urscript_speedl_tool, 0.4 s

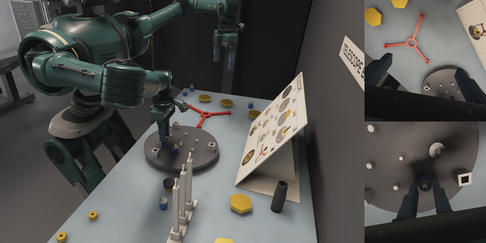R -59 502 774, 2 100 -2, -33 -1 -95, 26. L 171 314 1036, 0 100 0, 36 0 -93, 110. Base. Camera 1382, 1 50 87, 100 -1 0

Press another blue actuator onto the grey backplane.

speedl(in_tool([0.011, 0.029, -0.048, 0.00, 0.00, 0.00]), a=5) # right
rq_move(196) # right
speedl(in_tool([0.000, 0.000, 0.000, 0.00, 0.00, 0.00]), a=5) # left
rq_move(0) # left
set_base([0.000, 0.000, 0.000])
